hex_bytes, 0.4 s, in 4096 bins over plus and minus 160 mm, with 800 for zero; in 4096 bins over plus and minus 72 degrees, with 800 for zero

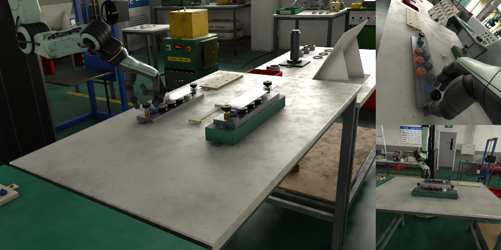R -159 371 1154, 1 100 -1, 96 -1 30, 40, tips 19 27 149, 30 86 150, 8 85 150, -13 48 79. Base. Camera 435, -2 37 93, 100 6 0

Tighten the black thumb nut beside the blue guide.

7FB7FD80D7FF7F541BA88800800800800800800800800800800800800800800800
